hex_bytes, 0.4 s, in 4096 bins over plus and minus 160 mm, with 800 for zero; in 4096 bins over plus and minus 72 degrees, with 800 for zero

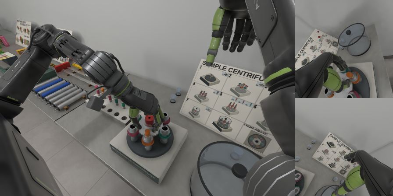R 170 128 327, 0 100 0, 67 0 74, 96, tips 15 -12 123, 21 106 124, 4 106 125, -13 107 122, -28 104 102. L -12 346 290, 2 100 1, -100 2 9, 31, tips 15 -24 124, 24 -70 125, 6 -70 125, -10 -41 66, -21 -40 59. Base. Camera 550, -2 62 78, 100 3 0

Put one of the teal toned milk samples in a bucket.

8078018008008008000008008008008008008008008008008008008008008008004D69D97977F98007FFACA8008008008008008008008008008008008007FB80E80A800800800
